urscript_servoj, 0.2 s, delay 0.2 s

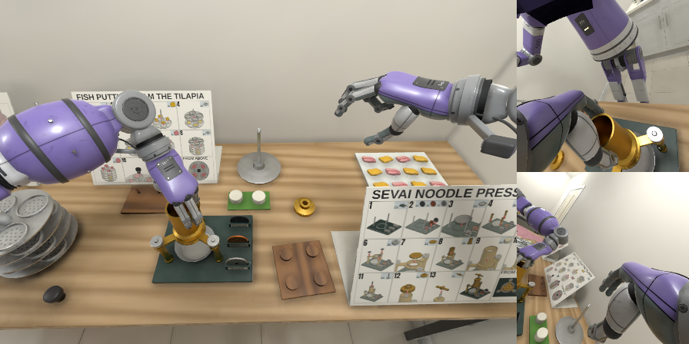R joints 33 59 -10 119 90 -52 -19, 450 -184 362, 32 39 -87, 56 66 50, 60, tips 15 10 124, 24 85 125, 7 85 125, -10 40 66. L joints 73 47 -72 92 108 -90 -93, 374 166 185, 0 1 -100, 71 70 1, 56, tips 15 -10 125, 25 -81 126, 7 -82 125, -10 -43 55. Torso joints 526. Base. Head 0 48. Camera 99 -1 621, 67 0 -74, 0 -100 0
servoj([0.5748, 1.0350, -0.1693, 2.0813, 1.5741, -0.8998, -0.3249]) # right
rq_move(96) # right
set_thumb([0.015, 0.010, 0.124]) # right
set_index([0.024, 0.085, 0.125]) # right
set_middle([0.007, 0.085, 0.125]) # right
set_ring([-0.010, 0.040, 0.066]) # right
servoj([1.2688, 0.8190, -1.2499, 1.6086, 1.8810, -1.5743, -1.6263]) # left
rq_move(106) # left
set_thumb([0.015, -0.010, 0.125]) # left
set_index([0.025, -0.081, 0.126]) # left
set_middle([0.007, -0.082, 0.125]) # left
set_ring([-0.010, -0.043, 0.055]) # left
set_torso([0.526])
set_base([0.000, 0.000, 0.0000])
set_head([-0.0009, 0.8384])

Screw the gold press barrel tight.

rq_move(97) # right
servoj([1.1463, 1.0989, -1.2149, 1.9399, 1.6959, -0.9991, -0.7913]) # left
rq_move(80) # left
set_thumb([0.015, -0.007, 0.125]) # left
set_index([0.024, -0.087, 0.126]) # left
set_middle([0.007, -0.087, 0.125]) # left
set_ring([-0.010, -0.042, 0.062]) # left
set_head([-0.0008, 0.8371])
